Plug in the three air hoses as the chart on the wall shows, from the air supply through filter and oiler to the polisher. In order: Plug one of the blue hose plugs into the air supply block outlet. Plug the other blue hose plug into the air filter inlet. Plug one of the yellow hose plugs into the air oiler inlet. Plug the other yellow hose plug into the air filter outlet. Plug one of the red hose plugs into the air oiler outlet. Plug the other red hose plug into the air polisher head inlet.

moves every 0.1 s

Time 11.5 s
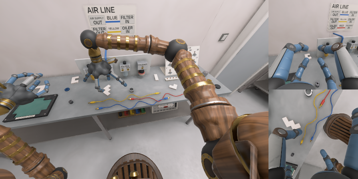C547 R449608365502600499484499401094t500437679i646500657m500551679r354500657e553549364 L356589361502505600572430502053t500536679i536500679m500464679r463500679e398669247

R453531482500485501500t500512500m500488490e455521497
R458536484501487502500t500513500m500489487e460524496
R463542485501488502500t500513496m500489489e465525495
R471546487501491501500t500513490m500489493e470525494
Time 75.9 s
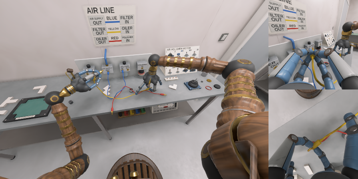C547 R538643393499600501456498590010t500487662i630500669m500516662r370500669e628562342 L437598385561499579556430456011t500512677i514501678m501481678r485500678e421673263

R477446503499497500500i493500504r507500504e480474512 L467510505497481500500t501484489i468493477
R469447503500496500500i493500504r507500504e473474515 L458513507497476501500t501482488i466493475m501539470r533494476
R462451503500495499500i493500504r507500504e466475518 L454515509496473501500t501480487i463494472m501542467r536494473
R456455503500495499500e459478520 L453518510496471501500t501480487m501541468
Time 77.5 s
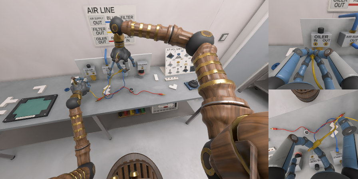C548 R482599397499600500437500577010t500487662i616500677m500516662r384500677e579539360 L392631407483511598569430520011t500511677i514500678m501481678r485500678e432677253

Lt502481487
Lt502481488
L500499499t502482488
R502499499 L499499499t502482488
Lt502484489i466493475m500538470r533494476
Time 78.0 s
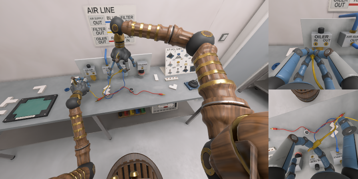C548 R482599397499600500437499577010t500487662i616500677m500516662r384500677e579539360 L392631407483512598569430520011t500511677i514500678m501481678r485500678e432677253

Lt502490494i474492483m501532478r526493483
Lt502490494i473492482
Lt502489494m500534476
L502499503t502489494m500536473r526493483
L505499510498500500500t502489493
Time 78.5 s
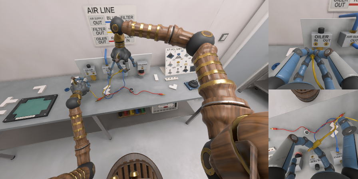C547 R482599397499600500437499577010t500487662i616500677m500516662r384500677e579539360 L392631408483512598569430520011t500512678i514500678m501481678r484500678e431677254

L507498514497500499500t502489493m500535474
L506497515497500499500t502489493m500535475
L504498513t502489494
L501498510499500500500t502489494
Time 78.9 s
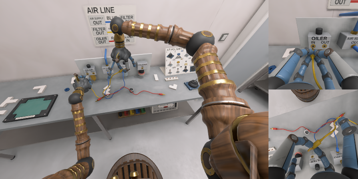C548 R482599397499600500437499577010t500487662i616500677m500516662r384500677e579539360 L394630414483515597568430523011t500512678i514500678m501481678r484500678e429675260

R500499498 L500498506t502489494m500535474
Lt502489493
Lt502489493
Lt502489493
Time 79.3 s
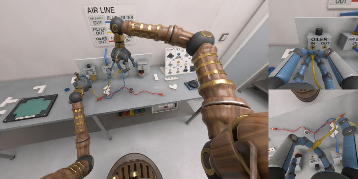C548 R482599397499600500437499577010t500487662i616500677m500516662r384500677e579539360 L394630416483516597568431523011t500512678i514500678m501481678r484500678e428675262

Lt502490494i473491482
L500500500t502490494
L500501502t502490494
L500501503t502490494
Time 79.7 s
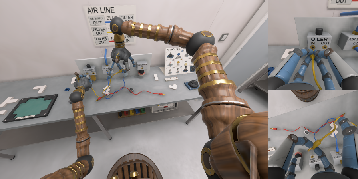C548 R482599397499600500437499577010t500487662i616500677m500516662r384500677e579539360 L394631417483516597568431523011t500512678i514500678m501481678r484500678e428675262

L500500503t502490494
L500499503t502490494
L500498503t502490494m501534475
L499499505t502487492i470492479m501537472r529493480
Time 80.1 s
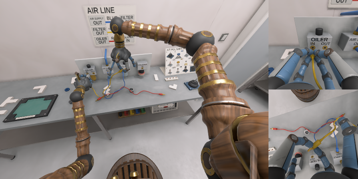C547 R482599397499600500437499577010t500487662i616500677m500516662r384500677e579539360 L394631418483516597568431523011t500512678i514500678m501481678r485500678e427674264

L499499507t502485490i466492475m500540469r532493476
Lt502482488i463492472m500541467r535493473
L499500507t500476482i463500471m499537473r537500472
Lt500476483r537500473
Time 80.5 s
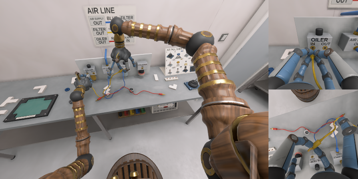C547 R482599397499600500437499577010t500487662i616500677m500516662r384500677e579539361 L394631419483516597568431524010t500511677i513501678m500481678r485501677e427674265

hold
L499500506
L499500504
L500500499
L501499497
